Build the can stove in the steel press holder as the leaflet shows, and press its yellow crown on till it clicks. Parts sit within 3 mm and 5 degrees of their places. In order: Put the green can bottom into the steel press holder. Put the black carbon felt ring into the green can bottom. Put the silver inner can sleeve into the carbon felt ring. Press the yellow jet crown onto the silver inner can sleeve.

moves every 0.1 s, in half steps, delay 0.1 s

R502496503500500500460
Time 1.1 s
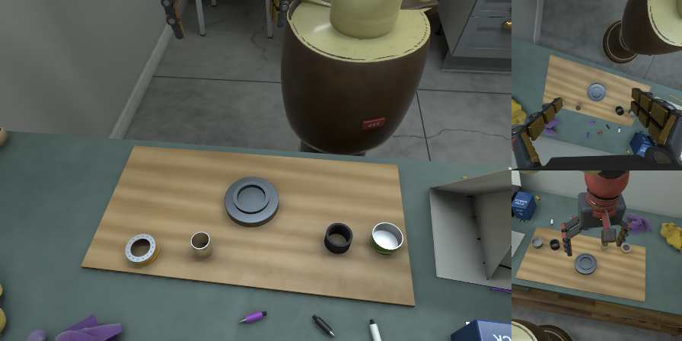C553 R486574372500600500598500521132e551467445

R508502498500500500460
R518510491500498500460
R534522479
R550534467500498500500
R564546459500496500460
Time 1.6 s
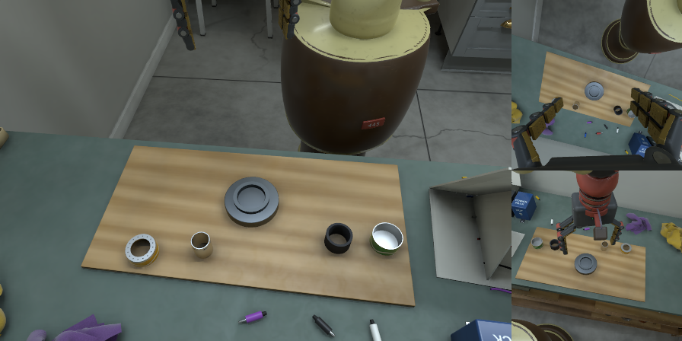C553 R491578368500600501598500522128e551468444

R571552455497496499460
R574554453497496499460
R574556453497494499460
R573556451497494499468
R572558454499494498500
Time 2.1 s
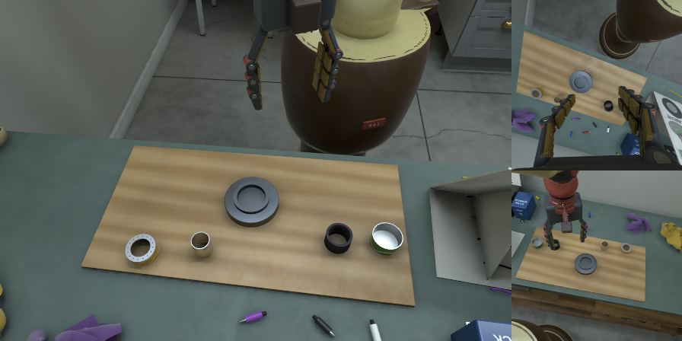C553 R510593354499600501596501526086e550470436

R571556452499494498500
R571558452498494497500
R570560453496494498500
R570560453497494499500
R570562453497494499500
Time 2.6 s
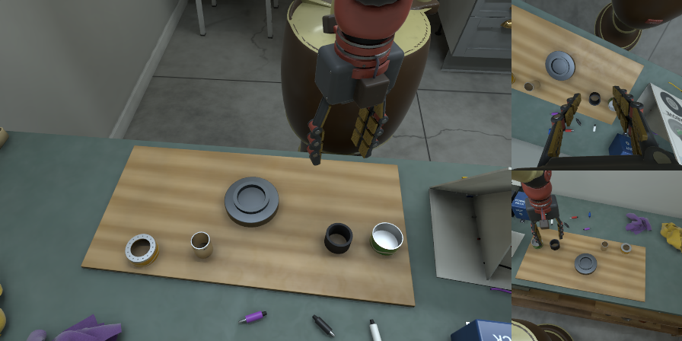C553 R529610341499600501595500531068e550474421

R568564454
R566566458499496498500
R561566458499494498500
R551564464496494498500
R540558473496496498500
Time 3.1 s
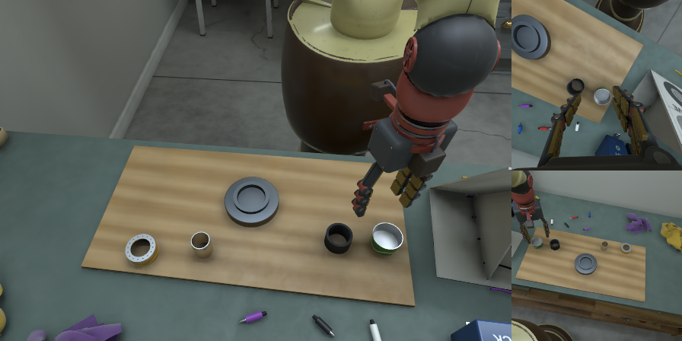C553 R547629328499600502593500536068e554483402

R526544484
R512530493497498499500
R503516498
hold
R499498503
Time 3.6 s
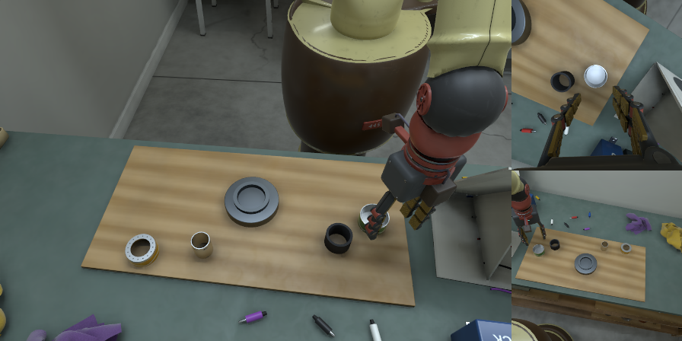C553 R552638325499600500593501538068e556490394

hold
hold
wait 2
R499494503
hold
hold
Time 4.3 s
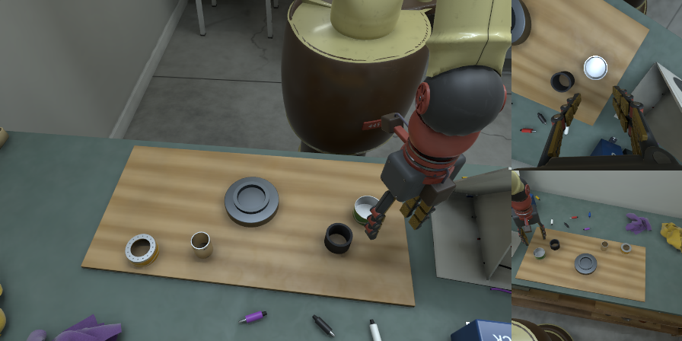C553 R552638325500600500593500538068e556490394

hold
R499498503
R496498512
R490498525
R482500544
R478506556
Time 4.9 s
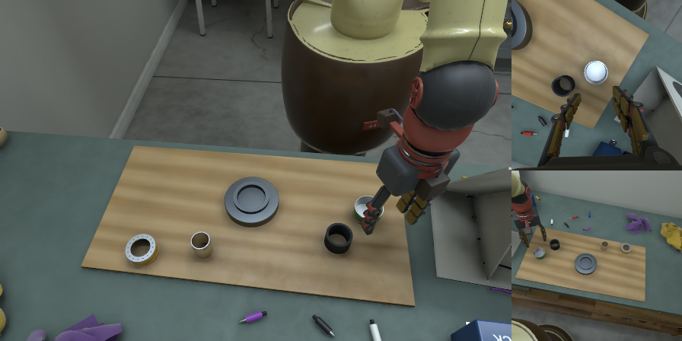C553 R550638328500600500593500538068e556489395

R478514553
R483520538
R491526520
R498526508
R499520503
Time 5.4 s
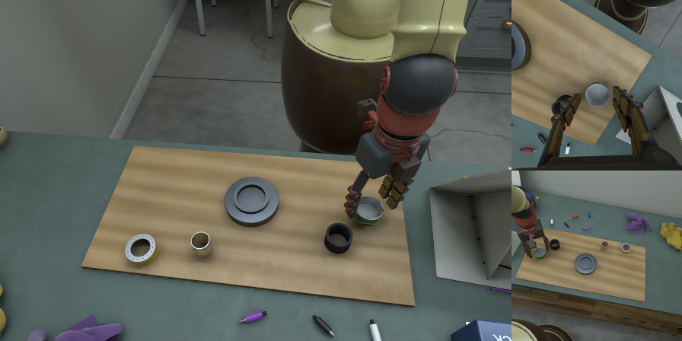C553 R546644338500600500593500538068e553488398

R499512503500500500477
R500504504
R501500502
hold
hold
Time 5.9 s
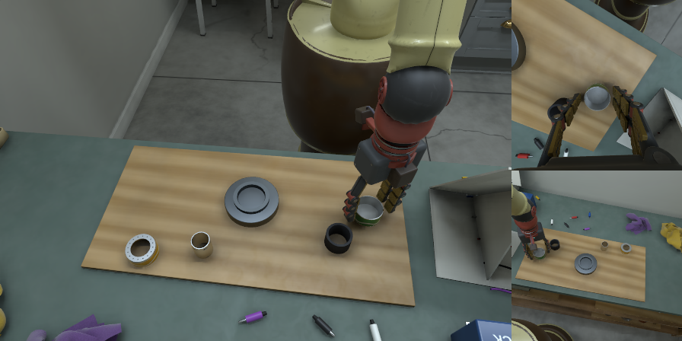C553 R546647338500600500593500538066e553490396

hold
hold
hold
R498484504
R489470505
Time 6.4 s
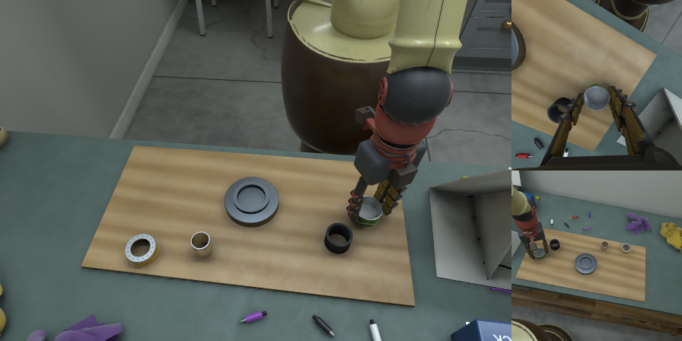C553 R546647338500600500593500538051e553490396

R459462509500500500490
R425464515
R403470517
R392478519
R389484518
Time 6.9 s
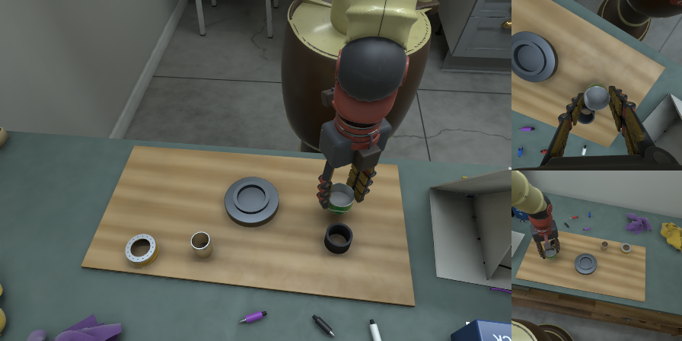C553 R529639341501600500593499538051e547486402

R390488520
R392490519
R394492518
R408496518
R427500514
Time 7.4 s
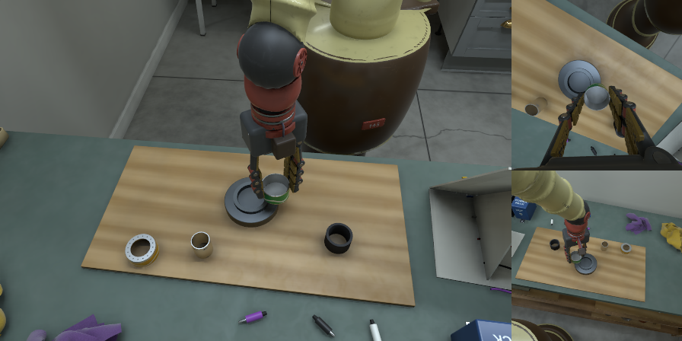C553 R500636346501600500593499538051e533487405

R450502510
R471502506
R487502506
hold
hold
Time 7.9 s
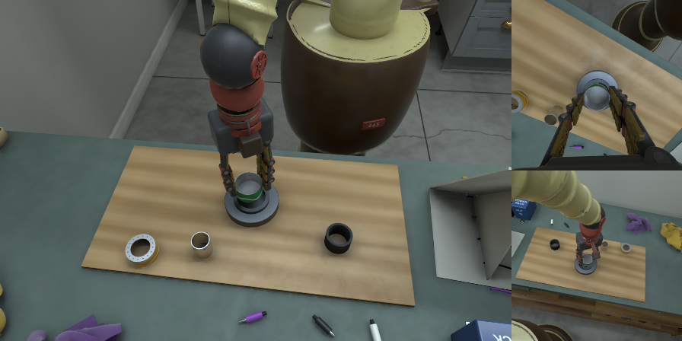C553 R490638347500600500593500538051e527489405

hold
hold
hold
R503496501
R504496502
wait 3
R503498501
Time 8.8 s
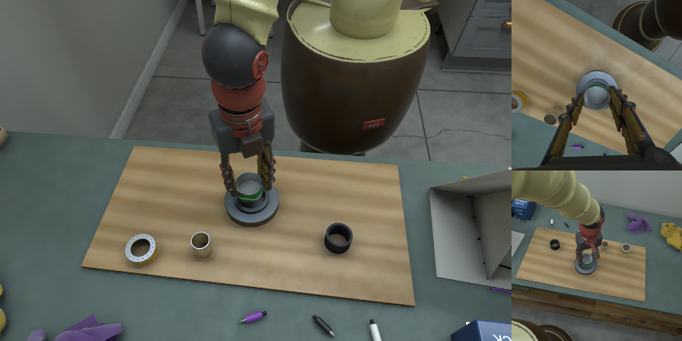C553 R490638347500600500593500538051e527489405

R504500500
R504502500
R504504500
R503506501
R501506502
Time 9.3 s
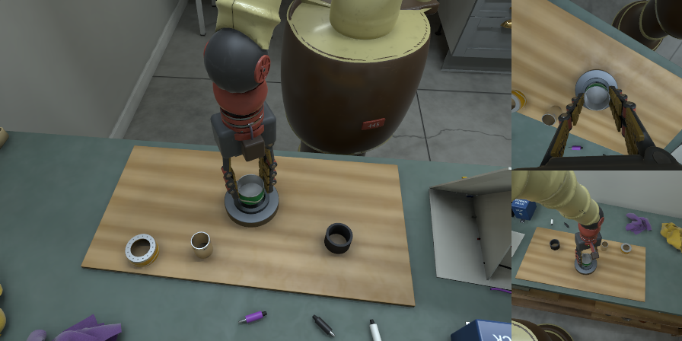C553 R491639347500600501593500538051e527489404

R501504502
R501504502
R502506503
R502508503
R502506503
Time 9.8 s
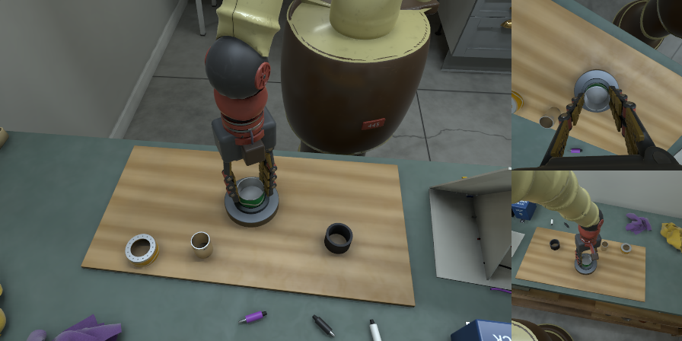C553 R491642347500600500593500538051e526491403

R501504502
R501502502
hold
R501496502
hold
hold
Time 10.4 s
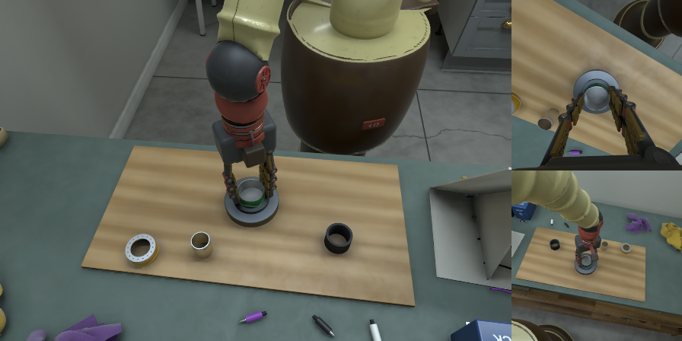C553 R491643347500600500593500538051e526491402

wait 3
R502496503500500500514
R502496503500500500511
hold
R501498502
hold
hold
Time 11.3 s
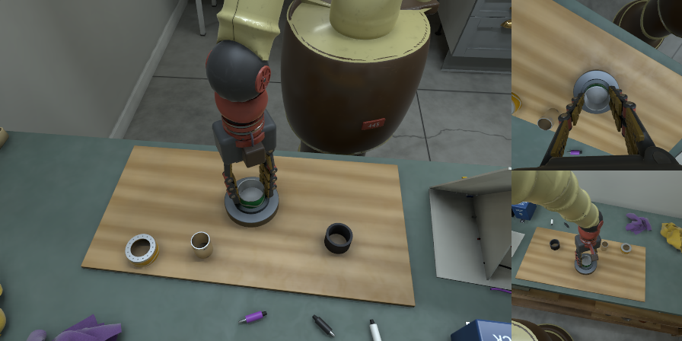C553 R491643347500600500593500538053e526491402

hold
hold
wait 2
R501482502
R503464501
R514438496
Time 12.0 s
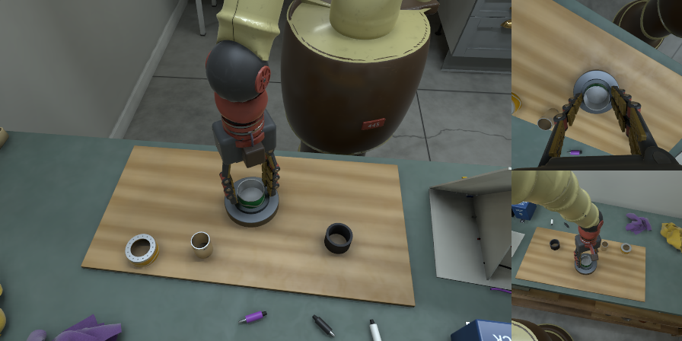C553 R491642347500600501593500538062e526491402

R529424490
R554434474
R580460458
R593488448
R593506446
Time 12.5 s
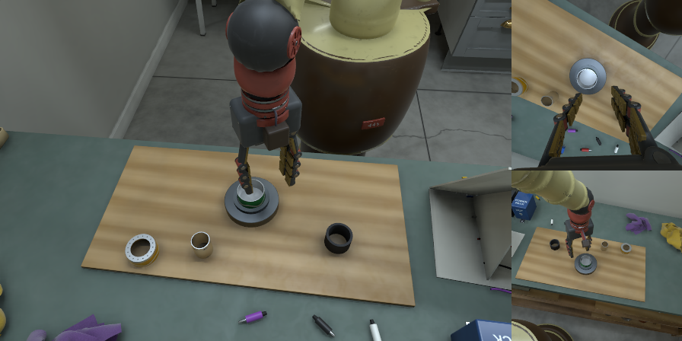C553 R501627341499600500593501538062e536484407

R591522449
R587528454
R576532463
R561530470
R540524481
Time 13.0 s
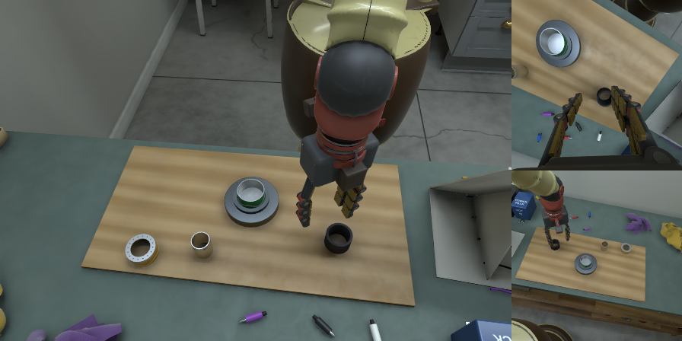C553 R525633327499600501593501538062e544488397

R522518489
hold
R504500502
hold
hold
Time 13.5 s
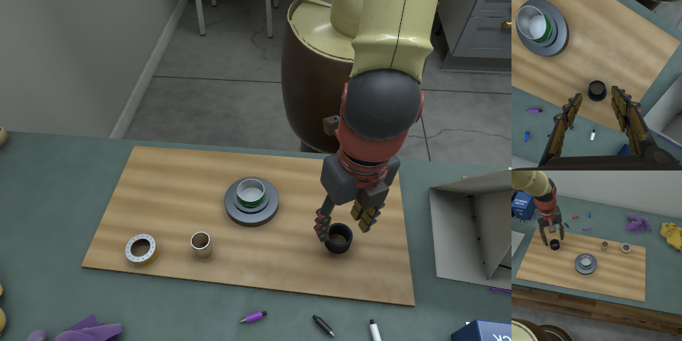C553 R530637324500600501593500538062e546491393

R501506502
R501514502
R502520503
R502520503
R502516503
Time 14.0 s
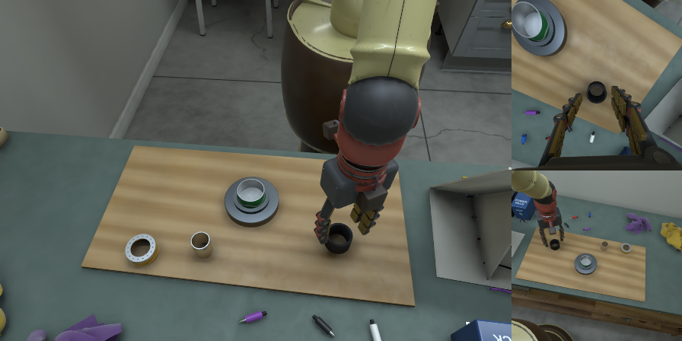C553 R531641324500600501593500538062e546492392

R501510502500500500477
R501504502
R501500502
hold
hold
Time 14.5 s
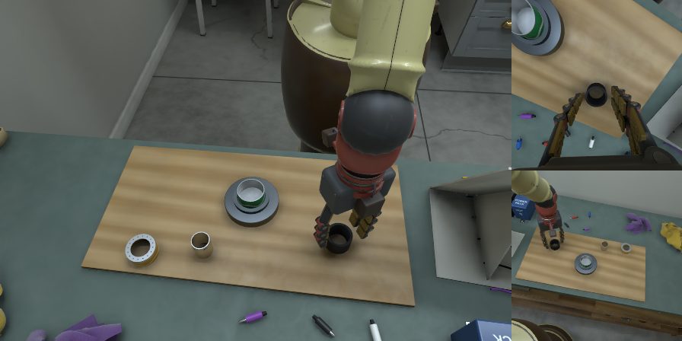C553 R531644324500600501593500538060e545494390

hold
hold
hold
R499486503
R496472505498500501490
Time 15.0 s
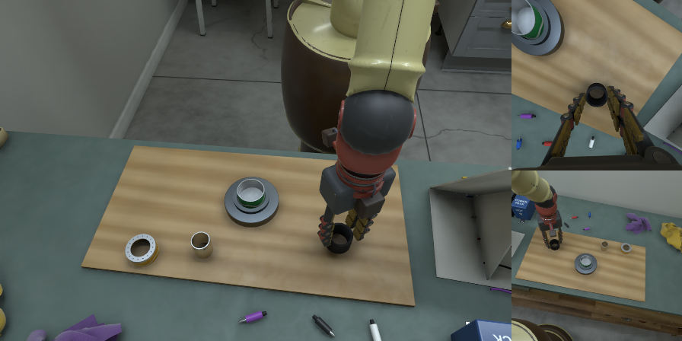C553 R531644324500600501593500538046e545494390

R481456514
R460448527
R440452539
R425460546
R417470548
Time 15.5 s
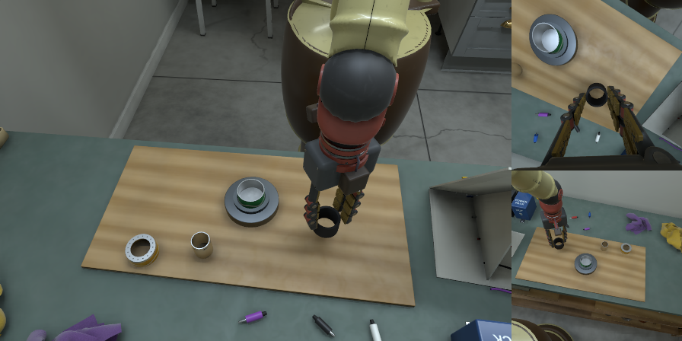C553 R522634329500600499593500538046e543488398

R415478549
R417484548
R421488548501498502500
R433492540
R447496532
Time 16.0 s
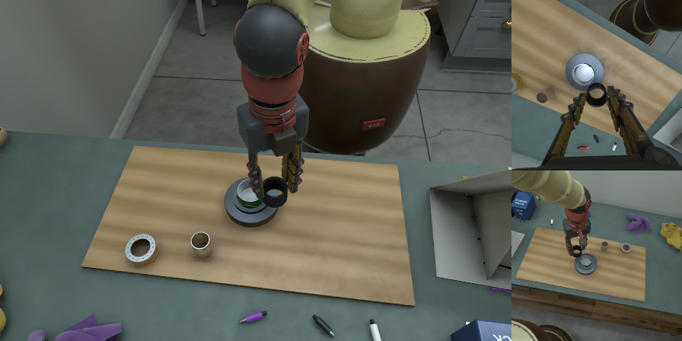C553 R500628341501600499592500538046e534485407

R465502524
R479504515
hold
R500498504
hold
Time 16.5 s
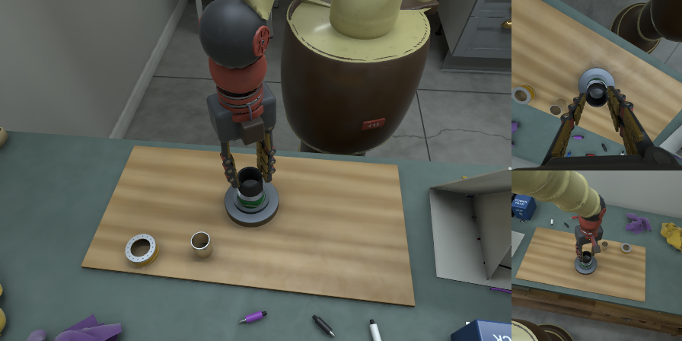C553 R491629346500600500592500538046e530485409

hold
hold
R499500503
R499506503
R502508503
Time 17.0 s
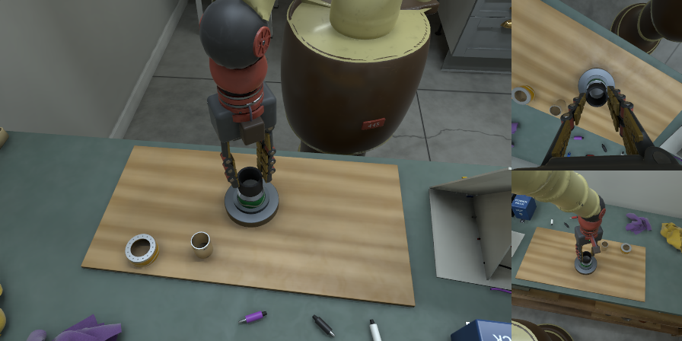C553 R491630347500600500592500538046e530485409

R502508503
R502506503
R501506502
R501506502
R501508502
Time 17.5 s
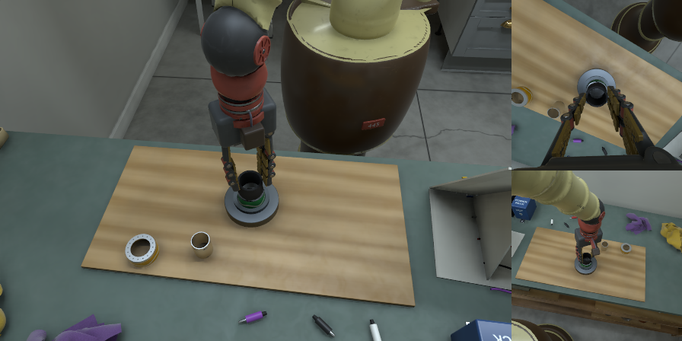C553 R491633347500600500592500538046e529486407

R501508502
R502506503
R502506503
R501506502
R501508502
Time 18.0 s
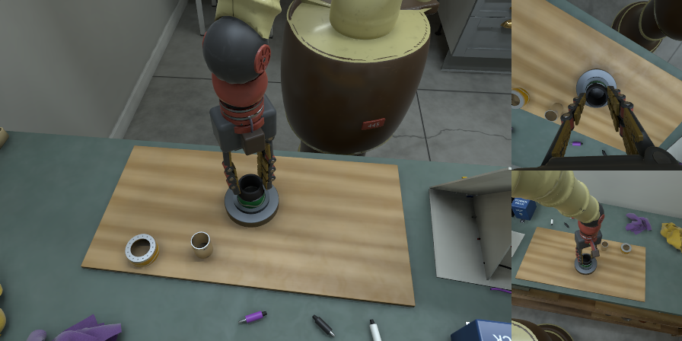C553 R491636347500600500592500538046e528488406

R501506502
R502506503
R502506503
R502506503
R501506502
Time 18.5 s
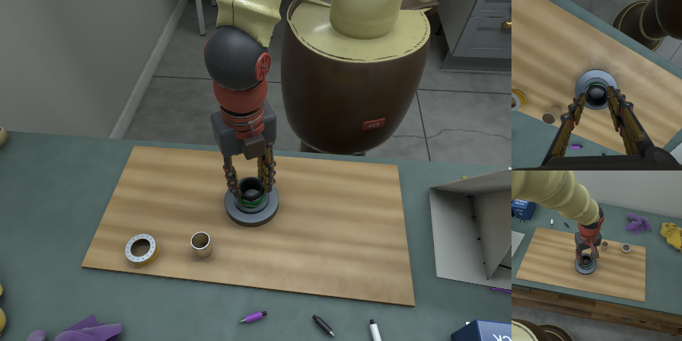C553 R491638347500600500592500538046e528489405

hold
R501496502
hold
hold
hold
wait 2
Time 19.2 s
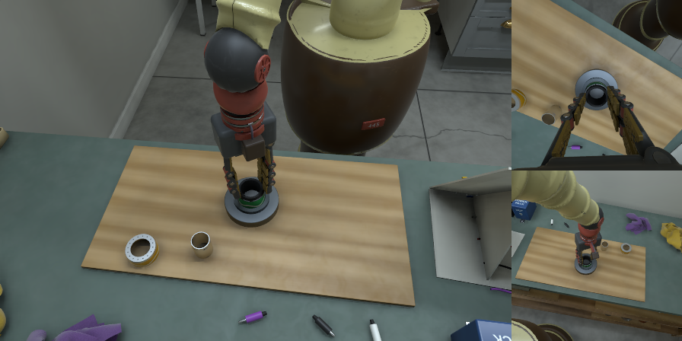C553 R491639347500600500592500538046e527489404

R502496503500500500515
R501496502500500500510
hold
hold
hold
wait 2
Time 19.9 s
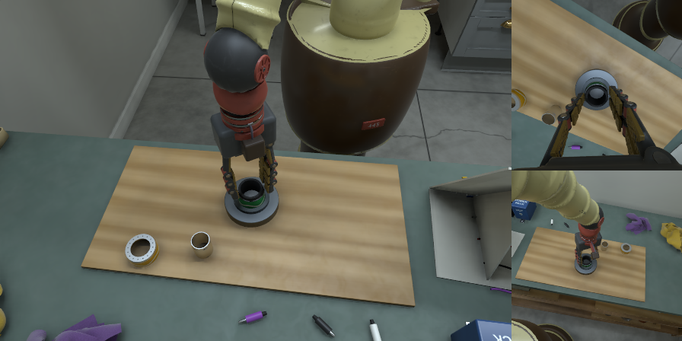C553 R491639347500600500592500538055e527489404

hold
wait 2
R501486502
R498476497
R482468478
R463468459500500500494
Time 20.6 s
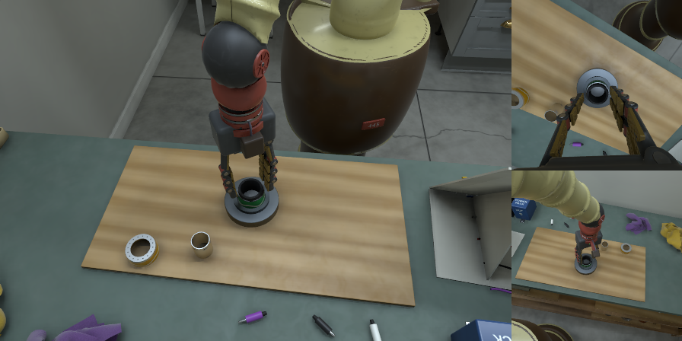C553 R490636346500600500592500538056e528489405

R449474442
R443482434
R442488432500500500504
R445496437
R455504450
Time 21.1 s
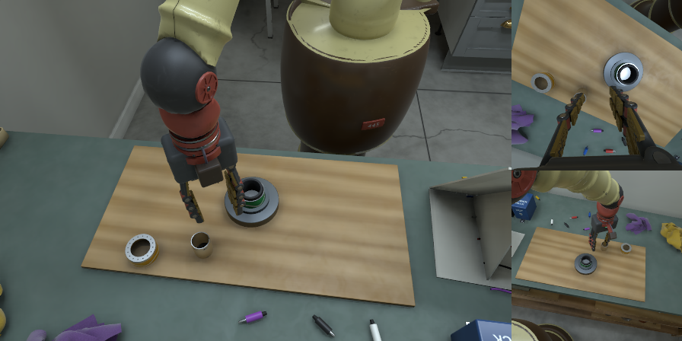C553 R475631329501600501592499538052e521494397

R467512464
R480516479
R493514492
R500506500
hold
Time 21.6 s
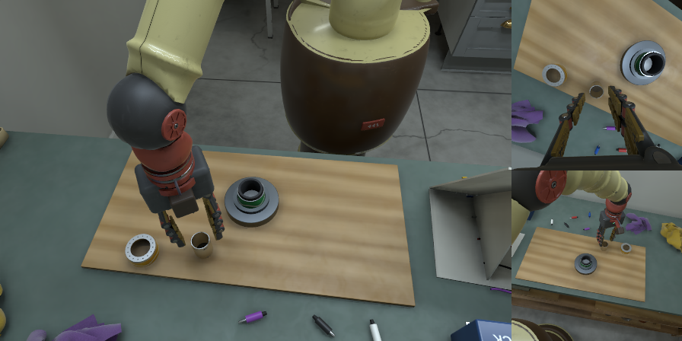C553 R468635321500600501592499538050e515502390

hold
R501496502
R501498502
R499504503
R500512504
R500520504
